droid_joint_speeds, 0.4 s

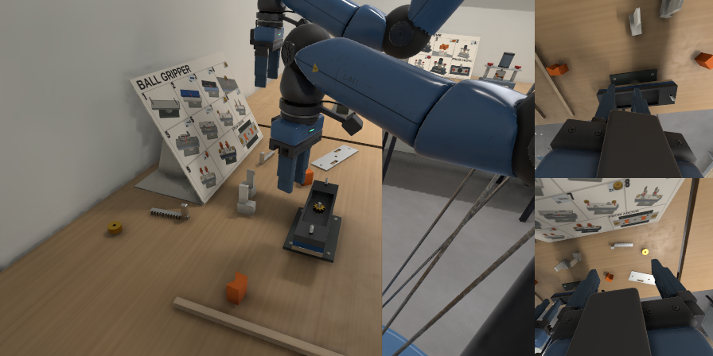R joints 13 19 93 0 -112 -13, 530 -319 236, 0 0 -100, 0 -100 0, 94. L joints -37 2 96 0 -98 18, 375 -9 133, 0 0 -100, -33 -94 0, 32. Torso joints 845. Base. Camera 292 459 426, 23 -82 -52, -95 -30 6

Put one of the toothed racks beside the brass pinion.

[0.00, 0.00, 0.00, 0.00, 0.00, 0.00, 0.00, 0.30, 0.21, -0.17, 0.00, -0.04, -0.99, 0.66, 0.000, 0.000, 0.000, 0.000]
